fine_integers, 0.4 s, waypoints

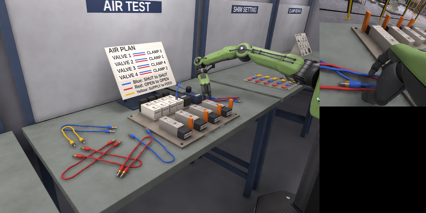R 374 -548 885, -19 17 -97, 40 91 8, 15, tips 17 22 125, 21 71 126, 6 33 92, -12 88 121. Base. Camera 1030 623 1361, -25 -88 -39, -96 27 0
37423,-54775,88547,-5825,-28539,-1836,1538,1718,2189,12467,2123,7105,12551,572,3348,9151,-1217,8755,12128,0,0,0

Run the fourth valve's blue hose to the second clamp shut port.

37182,-54717,87419,-5823,-28544,-1788,1547,1714,2202,12468,2127,7107,12549,574,3340,9146,-1213,8775,12128,5,0,4
